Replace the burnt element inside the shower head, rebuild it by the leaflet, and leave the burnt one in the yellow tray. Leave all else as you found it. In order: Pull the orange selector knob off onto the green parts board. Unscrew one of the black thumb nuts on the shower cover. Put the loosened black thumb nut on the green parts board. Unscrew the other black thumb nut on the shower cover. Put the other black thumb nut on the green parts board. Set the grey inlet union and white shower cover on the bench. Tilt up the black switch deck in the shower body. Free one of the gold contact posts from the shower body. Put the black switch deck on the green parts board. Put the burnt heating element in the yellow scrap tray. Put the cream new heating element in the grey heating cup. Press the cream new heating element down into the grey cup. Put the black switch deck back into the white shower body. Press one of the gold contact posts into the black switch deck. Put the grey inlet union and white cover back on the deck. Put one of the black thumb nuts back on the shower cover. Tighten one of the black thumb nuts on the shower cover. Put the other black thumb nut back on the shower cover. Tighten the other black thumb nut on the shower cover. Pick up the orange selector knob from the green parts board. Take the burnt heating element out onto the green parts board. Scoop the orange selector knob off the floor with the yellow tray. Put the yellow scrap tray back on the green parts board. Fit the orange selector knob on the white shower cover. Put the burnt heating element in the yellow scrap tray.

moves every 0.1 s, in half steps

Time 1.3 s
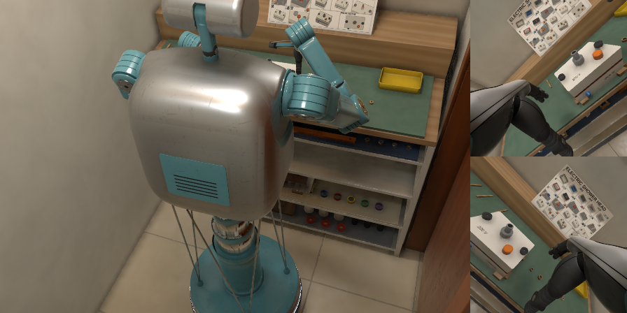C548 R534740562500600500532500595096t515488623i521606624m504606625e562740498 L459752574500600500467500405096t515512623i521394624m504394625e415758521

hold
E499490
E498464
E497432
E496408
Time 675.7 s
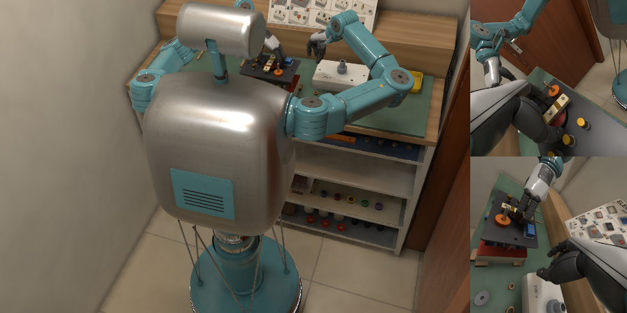C548 R551756589500600500451500587021t523542624i521597625m504561625e593723505 L507759593500600500414500552047t515484624i521421625m504424625e428728578

hold
L500500500
hold
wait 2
L500498500501498502500
L499496498
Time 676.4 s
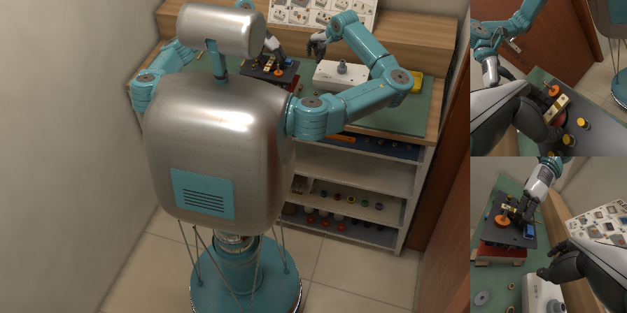C548 R551756589500600500451500587021t523542624i521597625m504561625e593723505 L507760593499600500414499552047t515484624i521421625m504424625e428728578

L501496497501496502500
L501496497502496504500
L502498499502496504500
L502500499
L500502500
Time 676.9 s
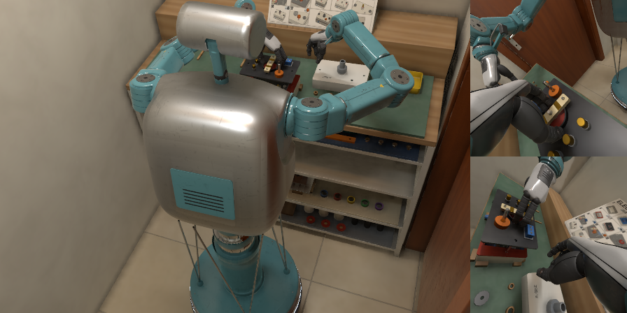C548 R551756589500600500451500587021t523542624i521597625m504561625e593723505 L508760593497600501413497549047t515484624i521421625m504424625e428728578

L497504499
hold
L500502500
L503500501
hold
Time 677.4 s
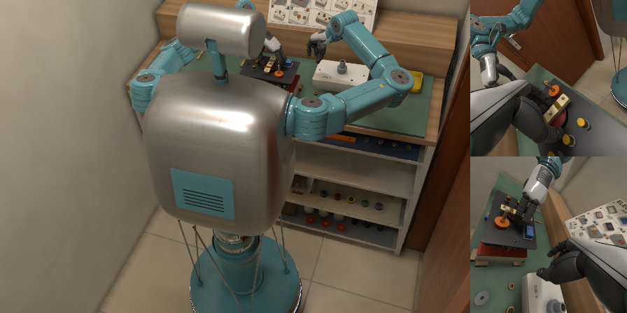C548 R551756589500600500451500587021t523542624i521597625m504561625e593723505 L507761593497600501413497549047t515484624i521421625m504424625e428728578

hold
L500498500
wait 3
L499498498
L499498498500498500500
hold
hold
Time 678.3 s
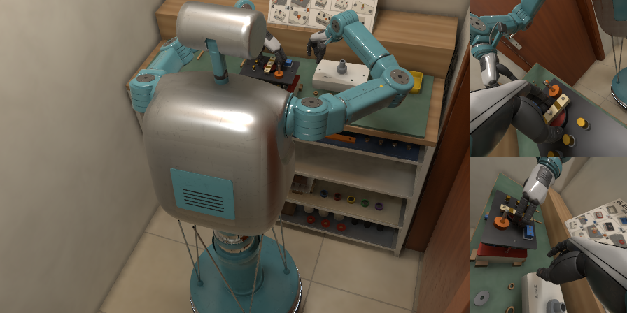C548 R551756589500600500451500587021t523542624i521597625m504561625e593723505 L507761593497600501413497548047t515484624i521421625m504424625e427728578

L499500498
L499502498499500498500
hold
L500502500497500499500
L500502500
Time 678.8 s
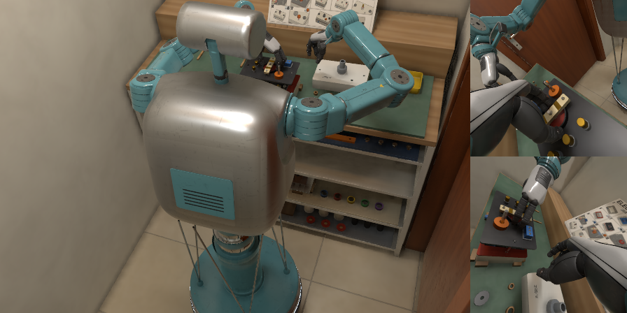C548 R551756589500600500451500587021t523542624i521597625m504561625e593723505 L507761593498600500413498548047t515484624i521421625m504424626e427729578

L500502500
L500502500499500498500
L500498500500500500500
L500498500499500498500
hold
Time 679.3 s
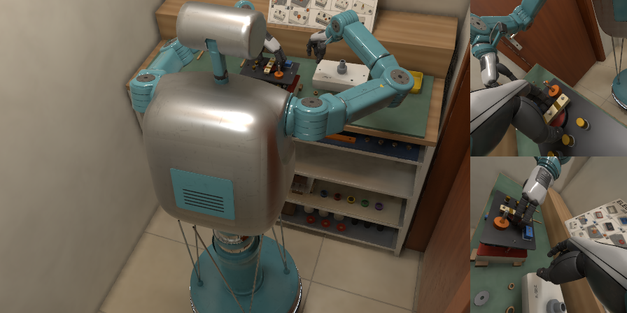C548 R551756589500600500451500587021t523542624i521597625m504561625e593723505 L507761593498600500413498548047t515484624i521421625m504423626e427729578

hold
hold
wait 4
L499498503499502498500
hold
hold
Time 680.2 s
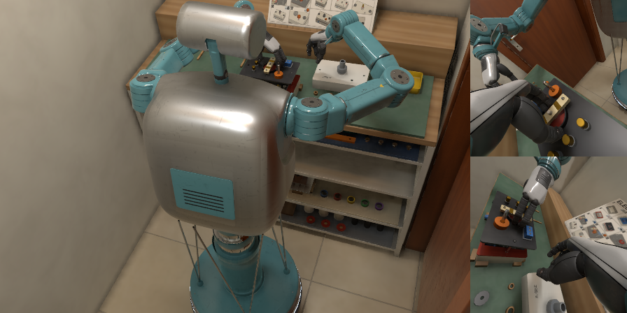C548 R551756589500600500451500587021t523542624i521597625m504561625e593723505 L507761593499600499413499549047t515484624i521421625m504423626e427729578

L500500500
Li501517498
L500500500500502500500
hold
L500498500
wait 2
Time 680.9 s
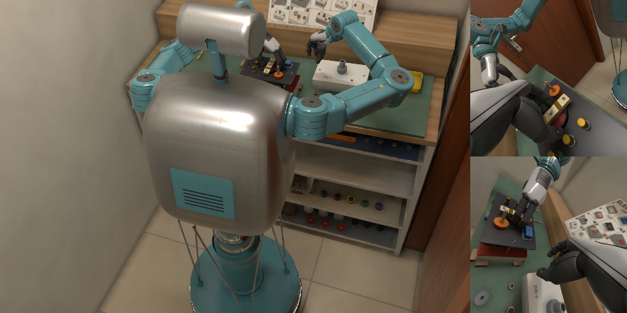C548 R551756589500600500451500587021t523542624i521597625m504561625e593723505 L507762593499600499413499550047t515484624i522421626m504423626e427729577

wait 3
L500500500
L500502500
L500504500
L500504500
L500506500499500498500
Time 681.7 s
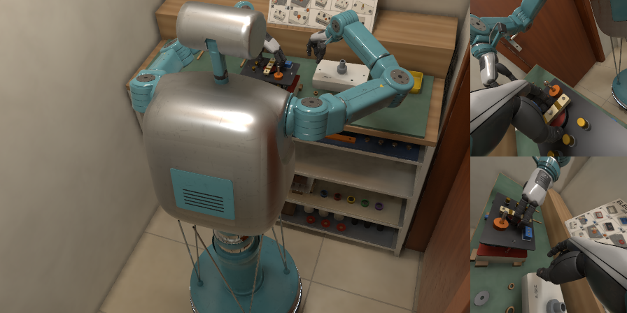C548 R551756589500600500451500587021t523542624i521597625m504561625e593723505 L507763593499600499413499550047t515484624i522421626m504423626e427730577

L498506501
L498506501
L499506498
L499508498
L500498500
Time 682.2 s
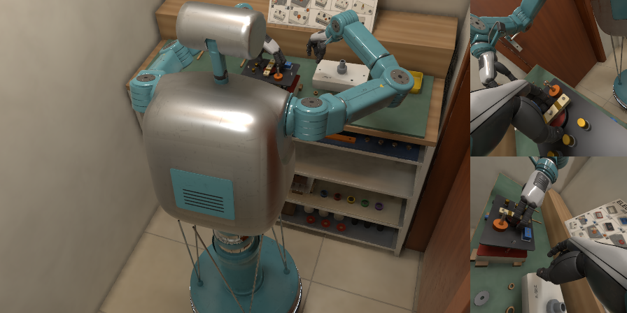C548 R551756589500600500451500587021t523542624i521597625m504561625e593723505 L507764593500600499413501550047t515484624i522421626m504424625e426731577

hold
hold
Lt503473494i498517497
hold
hold
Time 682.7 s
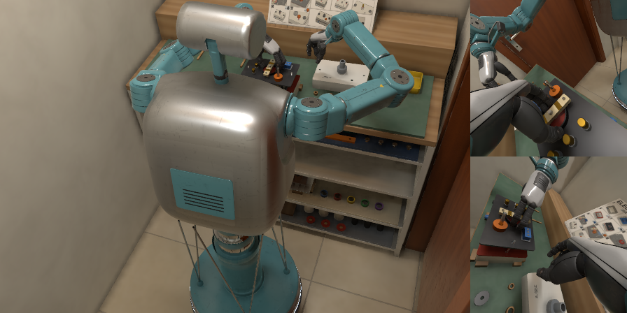C548 R551756589500600500451500587021t523542624i521597625m504561625e593723505 L507764593500600499413500550047t515484624i522421626m504424626e427731577

hold
L502498499499500498500
hold
L502500499499498498500
hold
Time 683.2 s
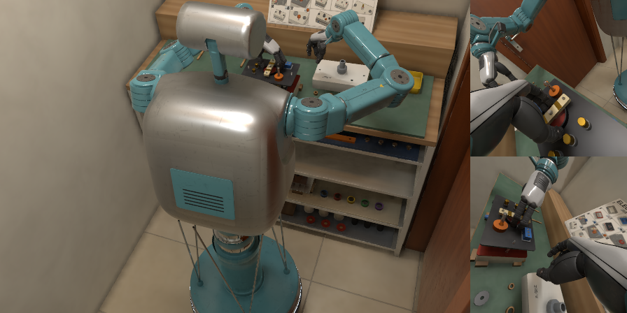C548 R551756589500600500451500587021t523542624i521597625m504561625e593723505 L507764593501600498413501549047t516484624i521421626m504424626e427731577

L502500499
L501504497
L501508497
L501510497
L502510499
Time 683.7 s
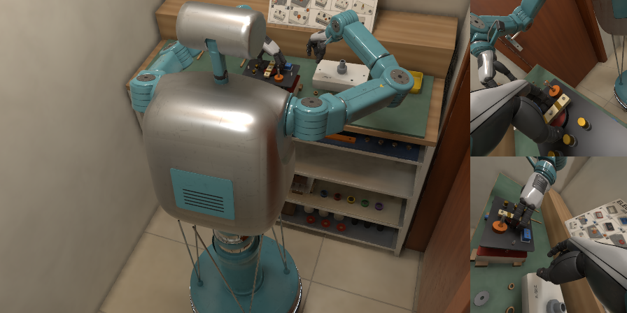C548 R551756589500600500451500587021t523542624i521597625m504561625e593723505 L507766593501600498413501549047t516484624i521421626m504424625e426732577

L502508499
L502508499
L502508499
L502508499
L502508499
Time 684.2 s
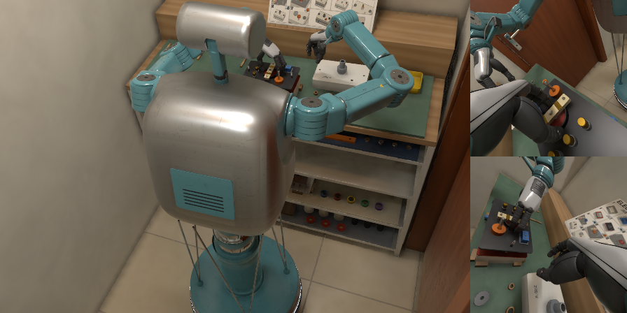C548 R551756589500600500451500587021t523542624i521597625m504561625e593723505 L507768593501600498413501549047t516484624i521421626m504424625e426733577

L502510499
L502510499
L502510499
L502510499
L502510499
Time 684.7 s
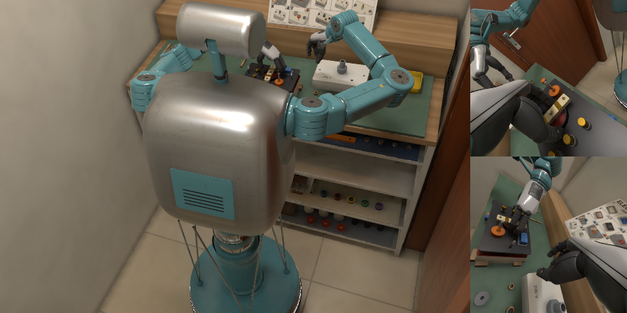C548 R551756589500600500451500587021t523542624i521597625m504561625e593723505 L507771593501600498413502549047t516484624i521421626m504424625e426735576

L502510499
L502508499
L502508499
L502508499
L502510499
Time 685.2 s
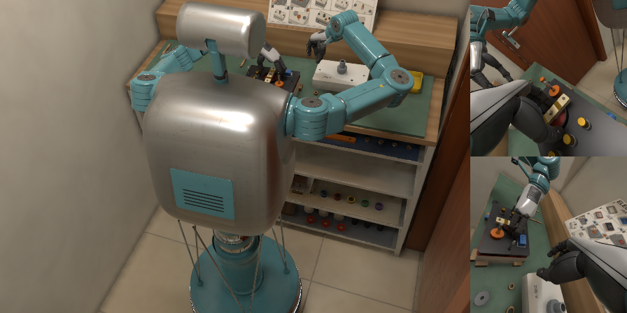C548 R551756589500600500451500587021t523542624i521597625m504561625e593723505 L507773593501600498413502549047t516484624i521421626m504424625e426736576

L502510499
L502510499t501473494
L501510497
L501508497
L502506499
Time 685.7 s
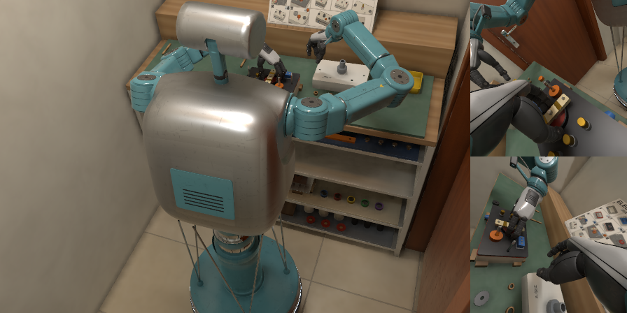C548 R551756589500600500451500587021t523542624i521597625m504561625e593723505 L507776593501600498413502549047t515484624i521421626m504424625e426737575

L502498499
hold
hold
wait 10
L499500498
hold
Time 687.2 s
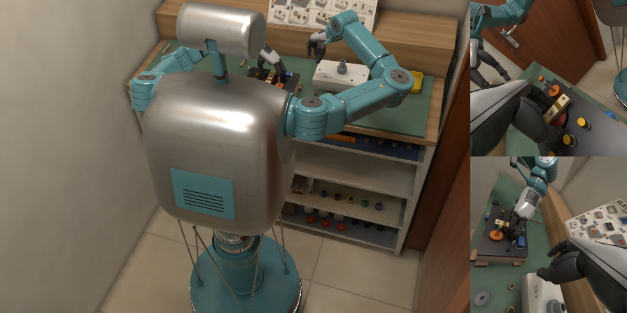C548 R551756589500600500451500587021t523542624i521597625m504561625e593723505 L507776593501600498413502549047t515484624i521421626m504424625e426737575

L499502498
hold
hold
hold
L500498500
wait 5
L500500500t501482497i500511499m500506499
Lt500496500i500503500m500502500
Lt500501500i500499500m500499500
Lt500501500i500499500m500499500
Lt500501500i500498500m500498500
Lt500502500i500498500m500497500
Li500498500
hold
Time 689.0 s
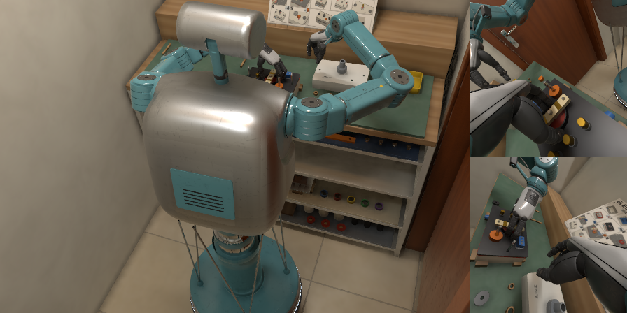C548 R551756589500600500451500587021t523542624i521597625m504561625e593723505 L507776593501600498413502549054t515488625i521417626m504420626e426737575

Li500501500
Lt500499500i500502500
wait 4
L500496500
L500490500
L500484500
L499480498
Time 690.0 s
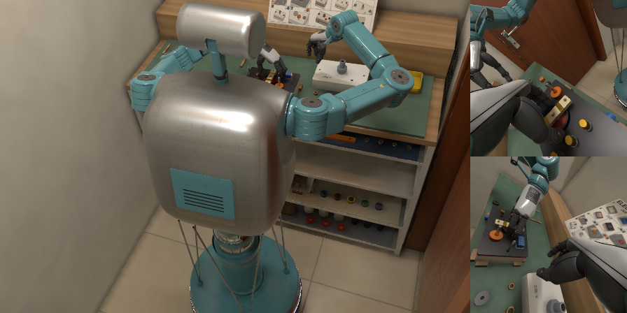C548 R551756589500600500451500587021t523542624i521597625m504561625e593723505 L507773593501600498413502549053t515487625i521419626m504420626e426736575

L499480498
L497480499
L499478498
L499478498500498500500
L498480501501490497500
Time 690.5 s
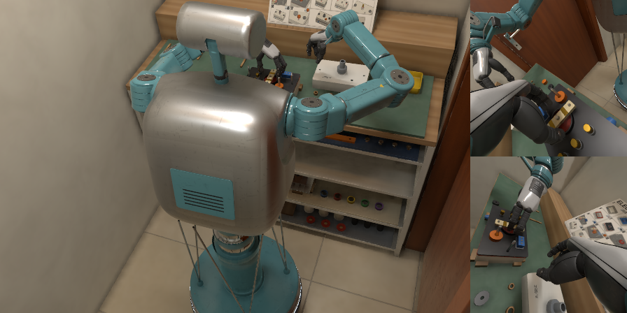C548 R551756589500600500451500587021t523542624i521597625m504561625e593723505 L507768593501600499412502548053t515487625i521419626m504420626e426734576

L493482503499480494500
L487484501498472492500
L486484502498470492500
L487484501498468492500
L488484503498468492500
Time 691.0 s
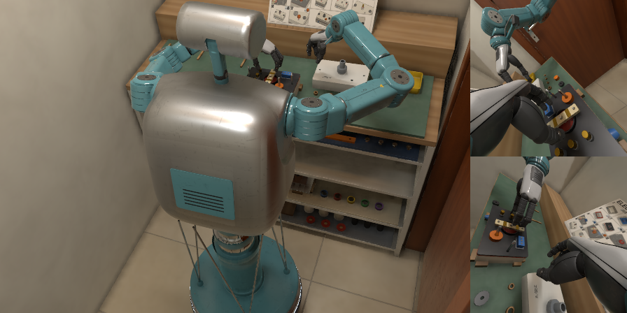C548 R551756589500600500451500587021t523542624i521597625m504561625e593723505 L504763593508600499403508524053t515487625i521419626m504420626e416736576

L486484504498470492500
L485486505498472492500
L488486503497474493500
L494490501497480495500
L497494499
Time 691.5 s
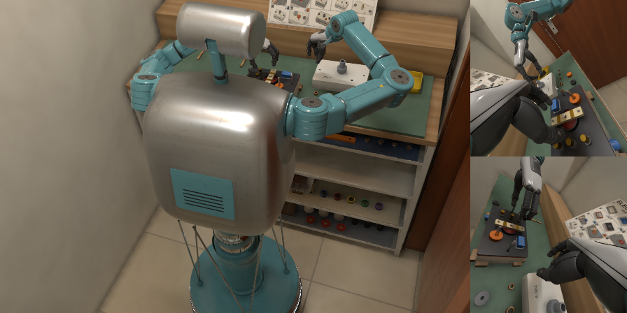C548 R551756589500600500451500587021t523542624i521597625m504561625e593723505 L502760594514599500401514502053t515487625i521419626m504420626e408738575

hold
L500500500500500500500
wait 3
Lt505497500i500497500m501499500
Lt530482498i501481498m500488501
Lt550459486i503458488m500465499
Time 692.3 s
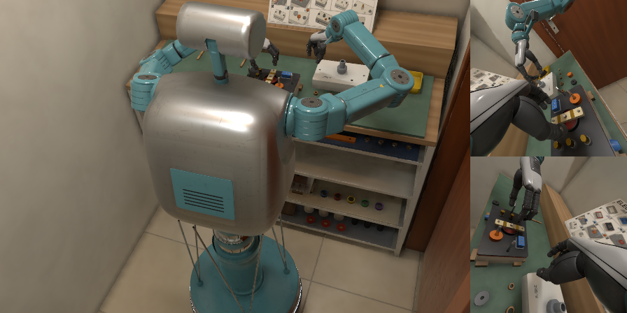C548 R551756589500600500451500587021t523542624i521597625m504561625e593723505 L502760594514599500401514502053t532479625i522409625m504413627e407738575

Lt550439468i504451480m500444489
Lt522430455i504458475m501442477
Lt490441459i503476482m501461477
Lt482465476i501489490
Lt488487492i499500500m500495495
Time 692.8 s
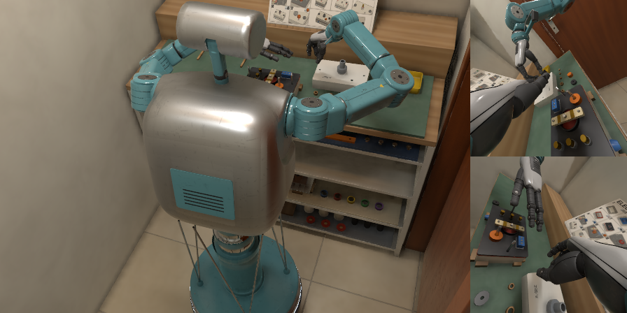C548 R551756589500600500451500587021t523542624i521597625m504561625e593723505 L502760594514599500401514502029t559398575i526358599m504349604e407738575

Lt497506505i493523518m499521515
Lt495522513i491555529m499568520
Lt485536512i492581523m501600490
Lt472545503i497572508m502583460
Lt472539495i500545498m504544451
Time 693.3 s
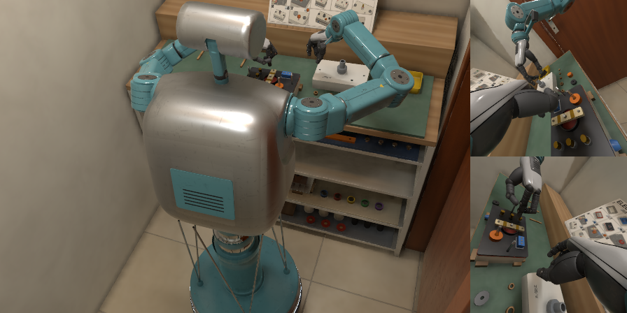C548 R551756589500600500451500587021t523542624i521597625m504561625e593723505 L502760594514599500401514502000t538435587i516443627m505451593e407738575

Lt479526494
Lt490512496i500503499
hold
L498500501500496500500t498502499
L495502503502488499500t498502499i500502500e484496499
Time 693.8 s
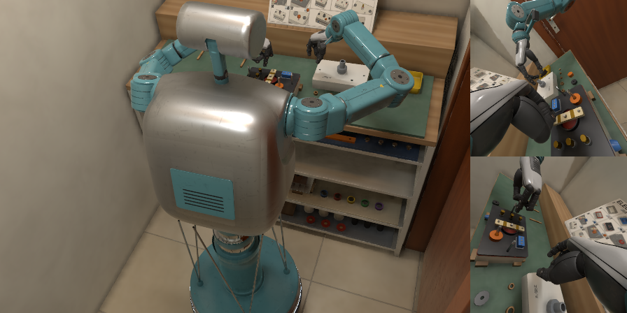C548 R551756589500600500451500587021t523542624i521597625m504561625e593723505 L502760594514599500401514500000t523455582i517452625m507457575e407738575

L492504502503480496500t497501498i500501500
L492502502505474496500
L491502500505470496500t499500499
L491502500505470496500
L489502501505468496500
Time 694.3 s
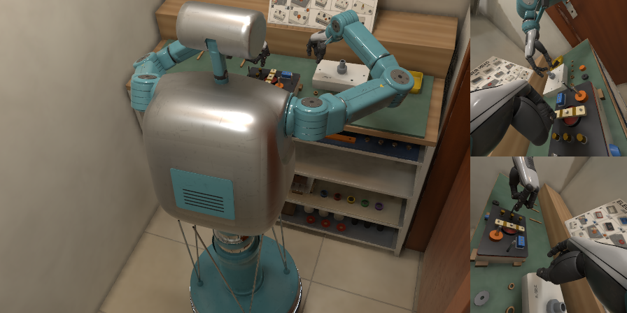C548 R551756589500600500451500587021t523542624i521597625m504561625e593723505 L499761595517598508404518477000t521456580i517453624m507457575e401739574

L489500501505468496500
L489500501505468496500
L490502502504468494500
L490502502504468494500
L489502501505468496500
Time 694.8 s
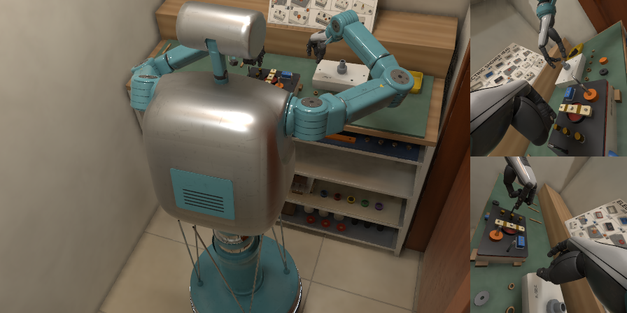C548 R551756589500600500451500587021t523542624i521597625m504561625e593723505 L497761596518597516416524451000t521456580i517453624m507457575e399743571

L491502500505468496500
L491502500503468496500
L490508502503474496500
L490516502504484498500
L490524502502492499500
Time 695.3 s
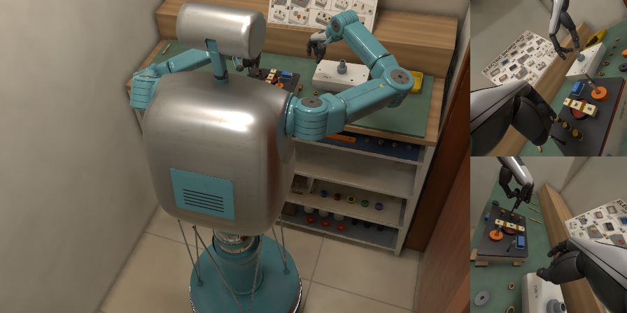C548 R551756589500600500451500587021t523542624i521597625m504561625e593723505 L494763596517596523429528435000t521456580i517453624m507457575e400748569

L492528502
L495528503
L495524504
L497516504
hold
